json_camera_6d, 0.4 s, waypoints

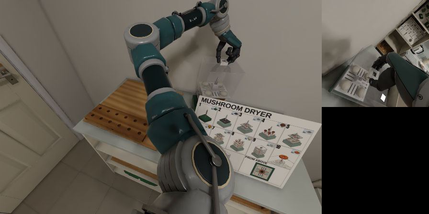R 304 -226 602, 0 71 71, 100 5 -6, 28, tips 15 25 124, 24 68 126, 6 68 125, -10 42 56, -22 41 51. Base. Head -68 45. Camera 613, 0 -70 -71
{"arm": {"position": [0.304, -0.226, 0.602], "rotation": [0.078, -0.706, 0.704, 0.997, 0.054, -0.056], "gripper": 0.028, "thumb": [0.015, 0.025, 0.124], "index": [0.024, 0.068, 0.126], "middle": [0.006, 0.068, 0.125], "ring": [-0.010, 0.042, 0.056], "little": [-0.022, 0.041, 0.051]}, "base": [0.000, 0.000, 0.000], "head": [-1.186, 0.785]}

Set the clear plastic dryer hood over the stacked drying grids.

{"arm": {"position": [0.305, -0.187, 0.641], "rotation": [0.069, -0.705, 0.705, 0.998, 0.048, -0.051], "gripper": 0.013, "thumb": [0.017, 0.049, 0.116], "index": [0.023, 0.054, 0.121], "middle": [0.005, 0.055, 0.120], "ring": [-0.011, 0.043, 0.056], "little": [-0.021, 0.041, 0.052]}, "base": [0.000, 0.000, 0.000], "head": [-1.186, 0.785]}
